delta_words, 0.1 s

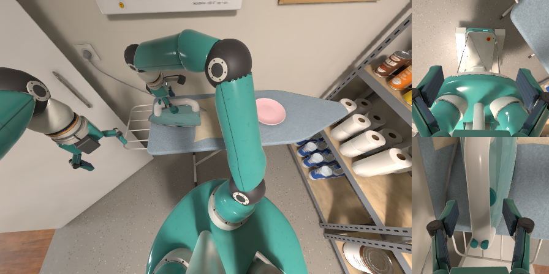R -153 455 454, 19 96 22, 9 21 -97, 62. L -292 381 164, 0 100 0, 64 0 77, 96. Camera 1476, 0 86 50, 100 0 0

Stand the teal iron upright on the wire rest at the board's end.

R right 4 down 17 away 4 tipaway 0 L right 0
